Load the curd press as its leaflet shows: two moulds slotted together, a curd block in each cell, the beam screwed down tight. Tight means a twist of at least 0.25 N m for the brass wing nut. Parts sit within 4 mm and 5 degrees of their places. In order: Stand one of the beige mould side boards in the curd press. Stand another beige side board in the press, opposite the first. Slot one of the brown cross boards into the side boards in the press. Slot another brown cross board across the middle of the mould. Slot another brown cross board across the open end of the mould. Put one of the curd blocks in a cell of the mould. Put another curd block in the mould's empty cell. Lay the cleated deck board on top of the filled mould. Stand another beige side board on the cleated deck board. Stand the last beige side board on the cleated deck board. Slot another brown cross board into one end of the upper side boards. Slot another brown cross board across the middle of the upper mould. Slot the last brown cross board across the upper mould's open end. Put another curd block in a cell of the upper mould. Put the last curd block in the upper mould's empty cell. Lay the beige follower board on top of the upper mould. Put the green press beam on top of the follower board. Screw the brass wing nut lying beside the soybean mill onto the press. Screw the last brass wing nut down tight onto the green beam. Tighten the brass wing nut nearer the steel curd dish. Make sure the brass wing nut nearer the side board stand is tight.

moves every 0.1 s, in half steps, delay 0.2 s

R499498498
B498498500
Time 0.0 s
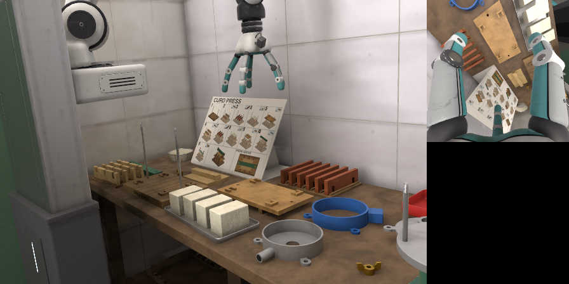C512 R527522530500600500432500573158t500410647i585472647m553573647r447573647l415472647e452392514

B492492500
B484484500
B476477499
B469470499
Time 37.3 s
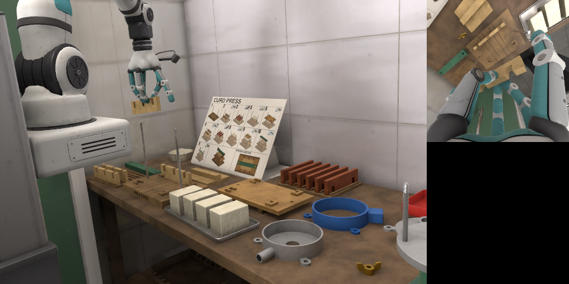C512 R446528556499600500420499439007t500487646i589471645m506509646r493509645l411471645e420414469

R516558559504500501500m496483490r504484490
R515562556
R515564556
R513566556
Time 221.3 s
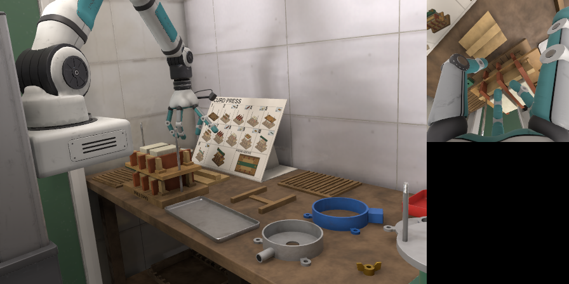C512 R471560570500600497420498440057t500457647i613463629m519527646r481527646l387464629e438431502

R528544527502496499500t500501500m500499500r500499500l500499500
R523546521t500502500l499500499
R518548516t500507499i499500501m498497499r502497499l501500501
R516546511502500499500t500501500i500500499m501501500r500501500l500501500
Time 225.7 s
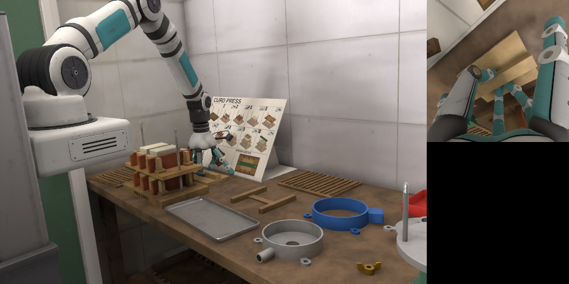C512 R483599583500600500422500437021t500482646i604466637m509516645r491516646l395466636e451460522

R499410498i498501502m495484492l506502504
R501402498i496501502r505483491l507502504
R497400495l507502504
R492400491
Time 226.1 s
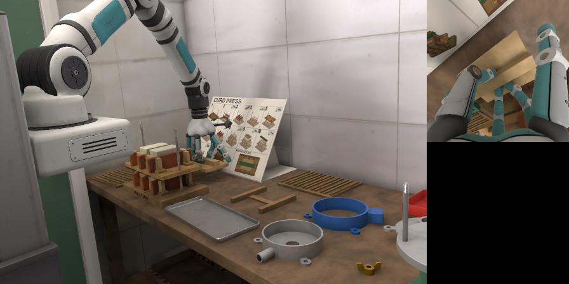C512 R483584583500600500422500437021t500482646i598468641m510516645r491516646l402468641e449451517

R478404481i497501502m496484491r504482490l504501502
R457412467500502500500i496501502
R437432453
R417458441i499501500m497483492l501501500
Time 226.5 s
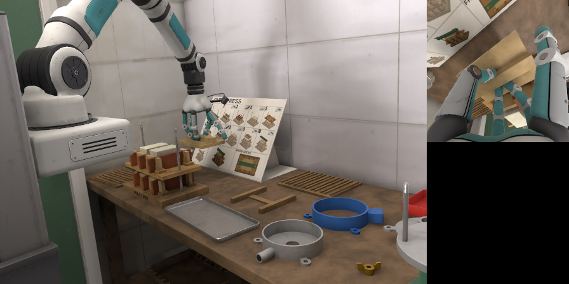C512 R482566582500600500422500437021t500482646i594469643m510516646r491516646l408470644e443439509

R408480434498502501500i499501500r503482491
R405492431i498501501
R414498436499502502500
R430502447500502500500
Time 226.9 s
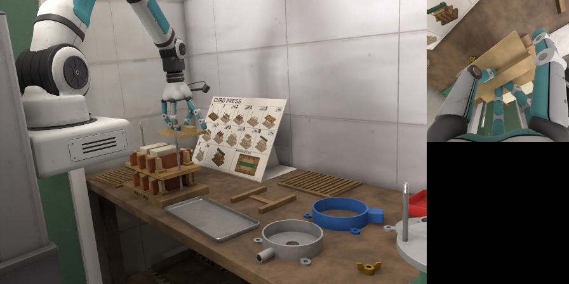C512 R466554572501600500422501438020t500482646i591470644m510516645r491516646l411471645e433426496

R452508463
R474516480m498483492r502481491
R492516491
R499506496499500502500
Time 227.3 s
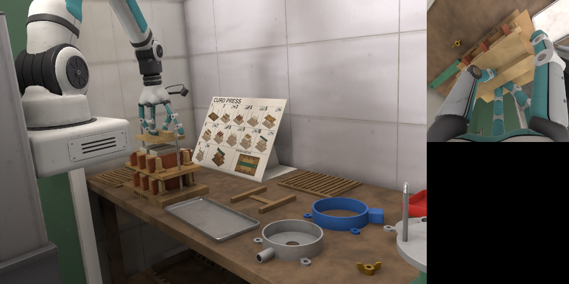C512 R449554559501600500421501439020t500482647i589471645m510516645r491516646l411471645e426421489

hold
Rm499483492r501482491
hold
R499498498
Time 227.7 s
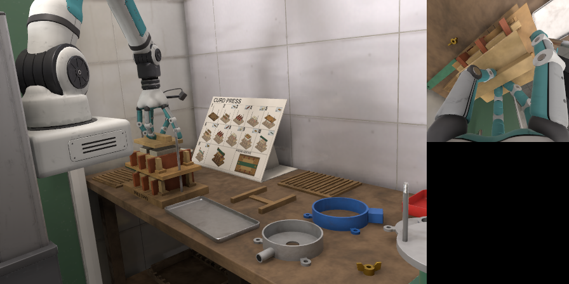C512 R448557558500600500421500439021t500482647i589471645m510516645r490516646l411471645e426421489

Rm500483492
R499500498
R498498499
Rm501483492r500481491
hold
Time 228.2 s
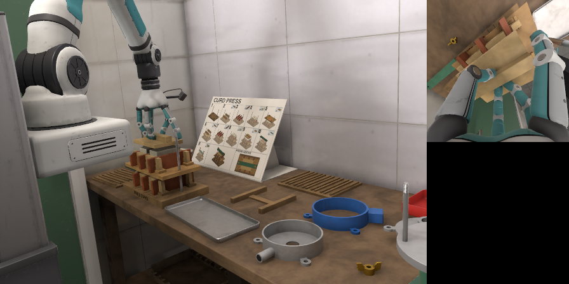C512 R447557558500600500421500439021t500482647i589471645m510516645r490515646l411471645e426421490

hold
R504504495502500499500
R504510495504500495500t500523486m502483493r499482492
R503512497
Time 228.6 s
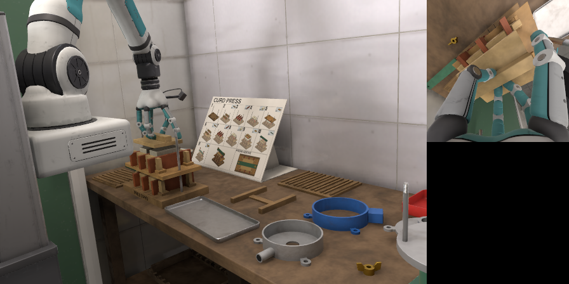C512 R447557558500600500421500439021t500482647i589471645m510515645r490515646l411471645e426422490

R501512496
R501508496
hold
hold
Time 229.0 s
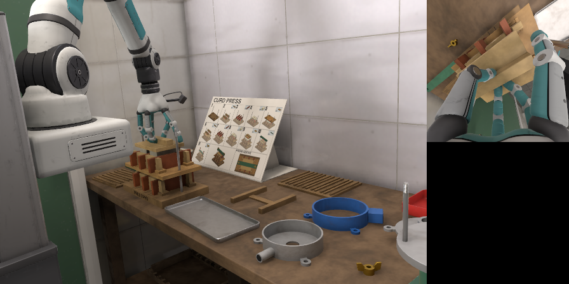C512 R448560558502600501421503439021t500481647i589471645m510515645r490515646l411471645e426422491

Rt500512494m499493497r502492497
R501498496t500501500m499500500r501500500
R501496496t500499500m501500500r499500500
R501496498m501500500r499500500
R499492498t500500499r499500499
R499484498t500500499m502500499r499500499
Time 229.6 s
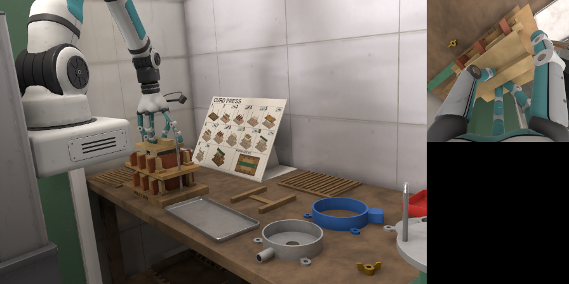C512 R448560558502600501421503439024t500479648i589471645m510517646r490517646l411471645e426422491

R499472498t500496499i502499499m504504499r496504499l498499499
R499462502t500491499i512496493m507508500r494507500l489496494
R503464520t500488499i515495491m508510501r492509501l484495491
R504470545t500492500i515495491m505507501l485495490
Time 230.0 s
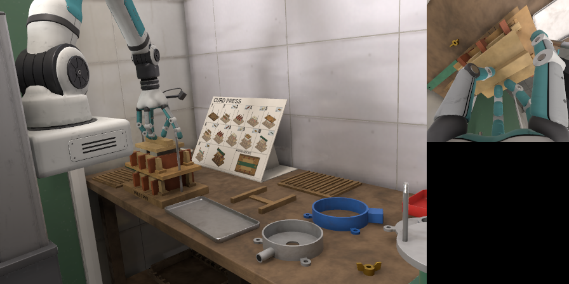C512 R448556558502600501421503439029t500477647i590471645m513519645r488519645l410471644e426421489

R506466574i512496491m502503501l488496491
R506460597499500502500i509497492l491497493
R497466612499500502500i506498494l494498495
R488484615499500502500i504499496l497499497
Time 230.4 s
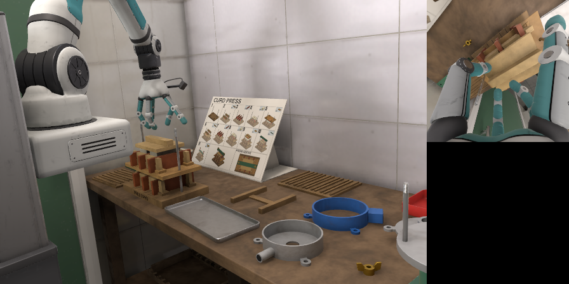C512 R449548571502600501421502439049t500467646i607465634m519527646r481526646l392465633e426422491

R474520607
R459552592t500501500
R447576576
R442588565502500501500
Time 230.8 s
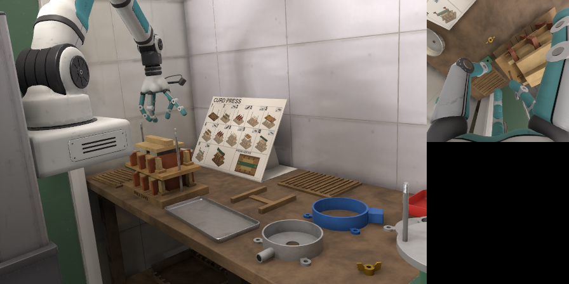C512 R445549595501600500421501439049t500467647i612464629m519526647r481527646l388464630e427432507

R442596558
R444596559
R444596559502500501500
R444594557
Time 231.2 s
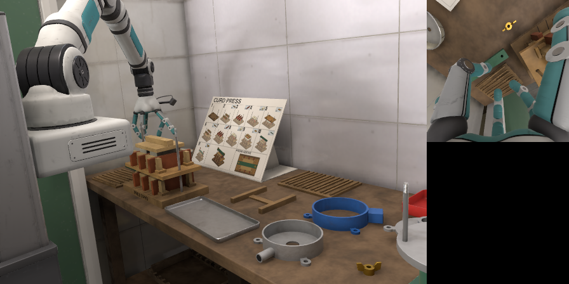C512 R432569610501600499421500439049t500468647i612464629m519526647r481527646l388464629e423448523

R448586552
R456574546
R471556529
R487538511
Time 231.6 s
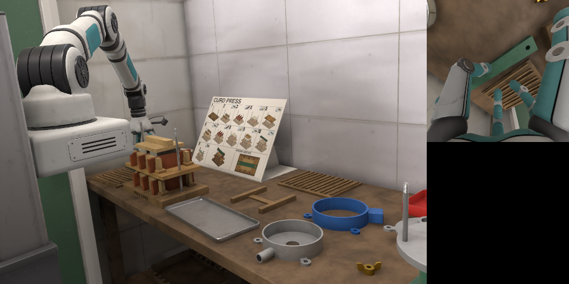C512 R421588623501600499421500439049t500468647i612464629m519526647r481527646l388464629e418469535

R496516501
R499504498
R499498498
hold
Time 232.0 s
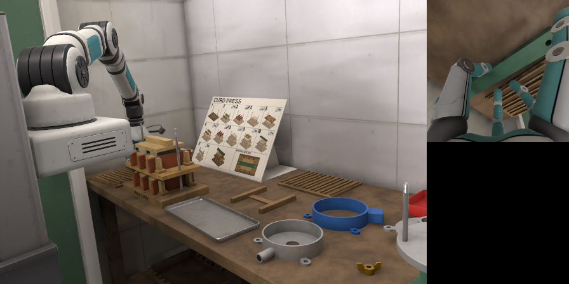C512 R418595626501600499421500439049t500468647i612464629m519526647r481527646l388464629e416479539

hold
hold
R501496496
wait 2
R501496498499500502500
hold
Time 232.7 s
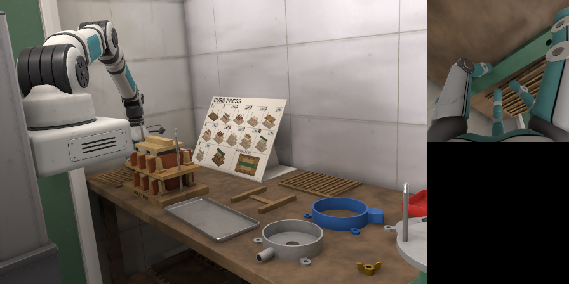C512 R418595626501600500421500439049t500468647i612464629m519526647r481527646l388464629e416479539

R501498496
R499506496
R499516498
R496526499
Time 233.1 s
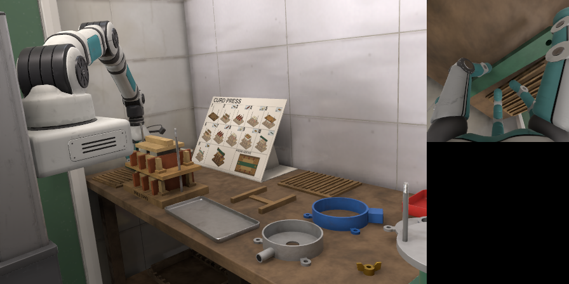C512 R418595626500600500421500439049t500468647i612464629m519526647r481527646l388464629e417479539

R498526499
R499520498
hold
hold
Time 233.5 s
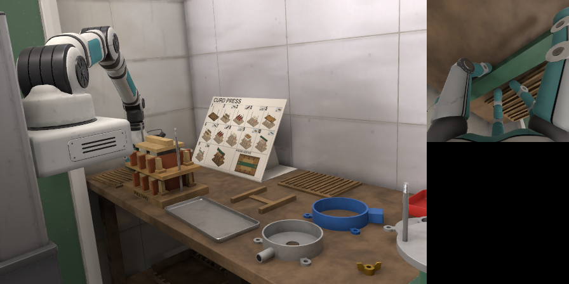C512 R418600626500600499421499439049t500468647i612464629m519526647r481527646l388464629e416484540

R501498496
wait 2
Rt500502500m499498500r501499500
Rt500505500m497496500r503496500
hold
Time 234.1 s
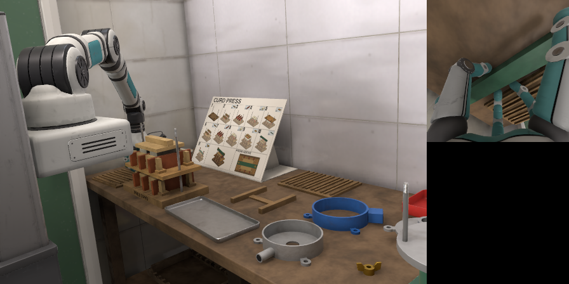C512 R418602626500600500421500439049t500468647i612464629m519526647r481527646l388464629e416484540

Rt500505500m497496500r503496500
Rt500505500m497496500r503496500
Rt500500499m500499500r503496500
Rt500505498m498496498r502497498l500500501
Rt500513494i498500502m494490495r506491495l503501503
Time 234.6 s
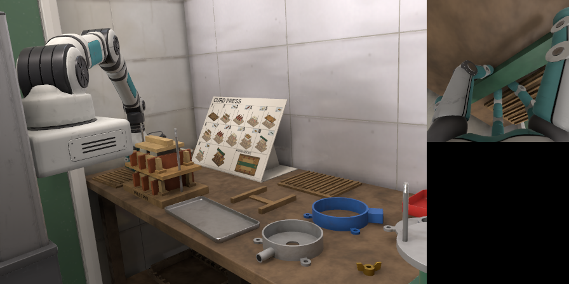C512 R418602626500600500421500439038t500473647i612464629m516522647r484523647l388464629e416484540

Rt500521489i496501504m490485491r509486491l506502505
Rt500521488i494502505m490484490r509485491l506502505
R499492498t500521489i494502505m491484491r508485492l506502505
R499478498i494502505m493484492l506502505
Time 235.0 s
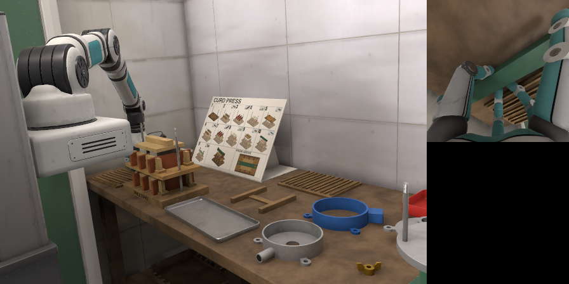C512 R418602626500600499421500439034t500475646i610464631m513521646r487521645l391465633e416484540

R499458498i494502505r506484492l506502504
R501432496t500521489i494502504m494483492l506502504
R504410493i494502504l506502504
R512396489i494502504m495483492l507502504
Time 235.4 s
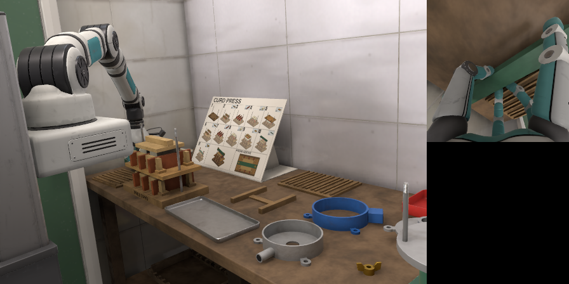C512 R418596626500600500421500439033t500475646i603467637m512521645r487521645l399467638e416481539

R519392483i493502504r505484492l507502504
R530392473i493502504r505484493l507502504
R543394465
R556400456i495502502m496483492r504484493l504501502
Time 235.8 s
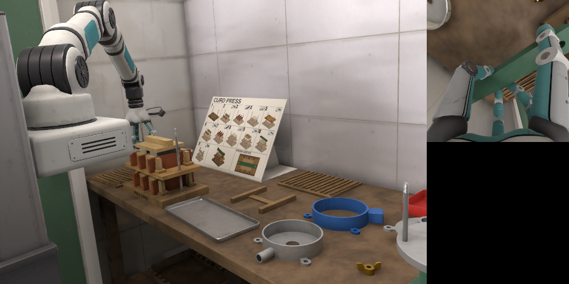C512 R420577625500600500421500439033t500475646i596469641m512521645r487521645l405469642e417466534

R563406447
R568414436
R568422424
R560434407
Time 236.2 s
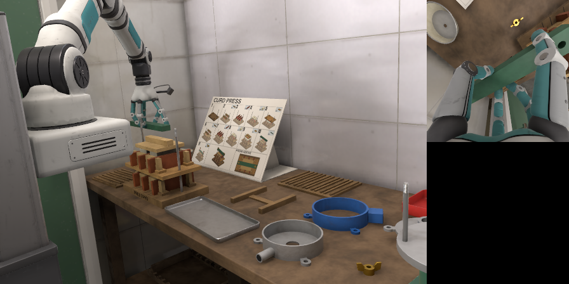C512 R433554614500600500421500439033t500474646i589471645m513520645r487520645l411471645e422449524

R549448393t500522488m497482492r503483492
R533464383
R521478377
R509488374
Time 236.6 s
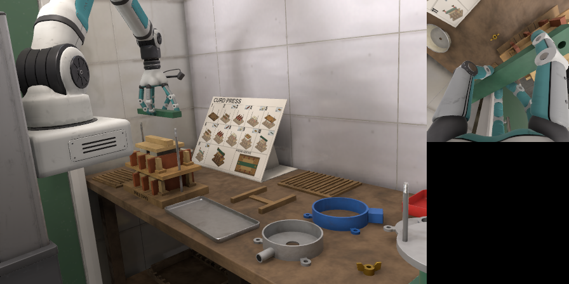C512 R445541593500600500420500439033t500474646i589471645m513520645r487520645l411471645e426432507

R505496374
R502500390m498482492r502483493
R501502415
R500510448
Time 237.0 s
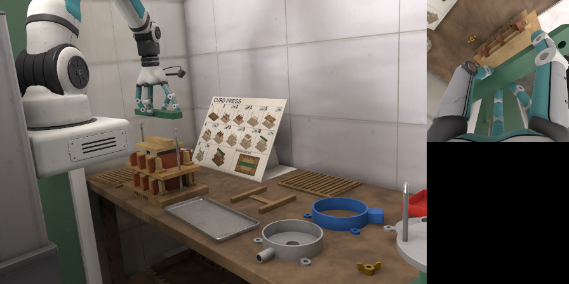C512 R447539567500600500420500439033t500474646i589471645m513520645r487520645l411471645e425420487

R501518475
R500512492m499482493r501483493
hold
hold
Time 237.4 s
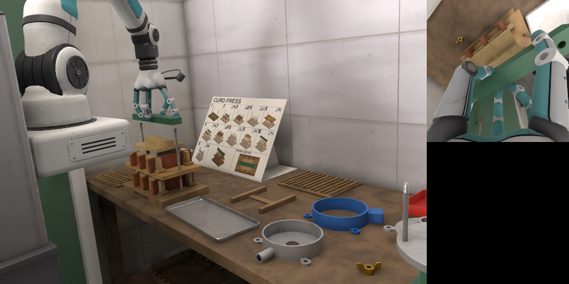C512 R447542558500600500421500439033t500474646i589471645m513520645r487520645l411471645e423417480

hold
R501498496
R503500497502500499500m500482493r500483493
R503508497
R501516496
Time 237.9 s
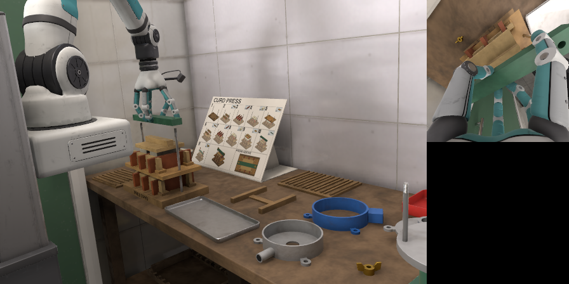C512 R448542558500600500421500439033t500474646i589471645m513520646r487520645l411471645e423418480

R499522498
R499524498
R499524496m501482493r499483494
R501522496
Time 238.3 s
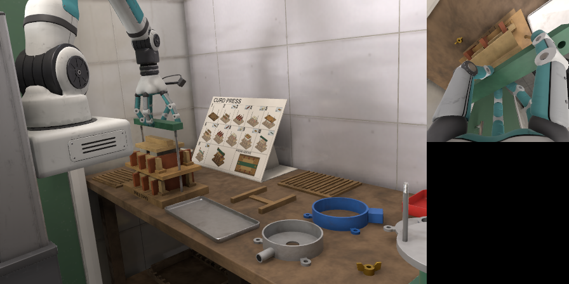C512 R448547558500600500421500439033t500474646i589471645m513520646r486520645l411471645e424418482

R501520496
R501518498
R499510498
hold
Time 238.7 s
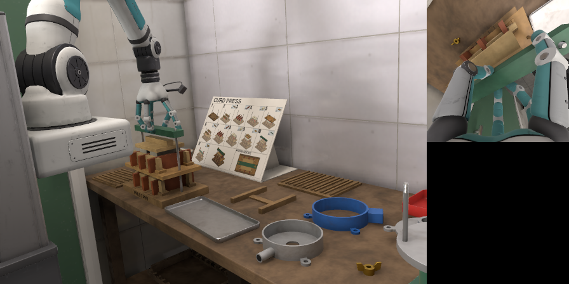C512 R448551557500600500421500439033t500474646i589471645m513520646r486520646l411471645e425420486

Rm502482493r498483493
hold
R501498498
R501508498
R501514498
